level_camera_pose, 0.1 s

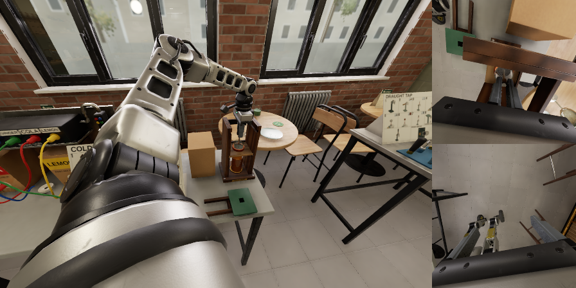R 397 263 -207, 0 100 0, 50 0 -87, 110. L 109 344 564, 0 100 3, -15 -3 99, 11. Base. Head 60 35. Camera 588, 0 58 81, 100 0 0
R599566198500600500550500413110 L527586391500600503485497599011 B500500500 E500500

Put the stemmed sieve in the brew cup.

L527587391500600503485497599000
